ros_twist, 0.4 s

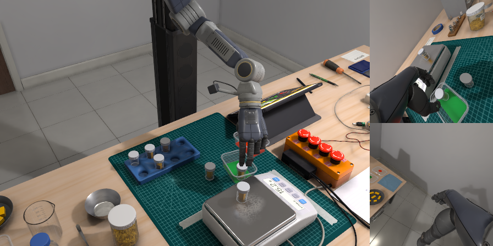R 553 3 1233, 0 0 -100, 100 0 0, 96, tips 15 -12 123, 21 106 124, 4 106 125, -13 107 122, -28 104 102. L -9 541 841, 3 4 -100, -56 -83 -5, 45, tips 15 -17 124, 24 -77 125, 6 -77 125, -10 -40 66, -22 -39 60. Camera 526 1062 1516, -43 -67 -61, -83 55 -1

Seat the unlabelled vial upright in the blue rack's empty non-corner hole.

right_twist: {linear: {x: 0.000, y: 0.000, z: 0.000}, angular: {x: 0.00, y: 0.00, z: 0.00}}
right_gripper: {position: 0.096}
right_thumb: {thumb_x: 0.000, thumb_y: 0.000, thumb_z: 0.000}
right_index: {index_x: 0.000, index_y: 0.000, index_z: 0.000}
right_middle: {middle_x: 0.000, middle_y: 0.000, middle_z: 0.000}
right_ring: {ring_x: 0.000, ring_y: 0.000, ring_z: 0.000}
right_little: {little_x: 0.000, little_y: 0.000, little_z: 0.000}
left_twist: {linear: {x: 0.005, y: 0.002, z: -0.039}, angular: {x: 0.00, y: 0.00, z: 0.00}}
left_gripper: {position: 0.038}
left_thumb: {thumb_x: -0.001, thumb_y: -0.018, thumb_z: 0.000}
left_index: {index_x: 0.000, index_y: 0.010, index_z: 0.000}
left_middle: {middle_x: 0.000, middle_y: 0.008, middle_z: 0.000}
left_ring: {ring_x: 0.000, ring_y: -0.002, ring_z: -0.002}
left_little: {little_x: 0.000, little_y: 0.000, little_z: -0.002}
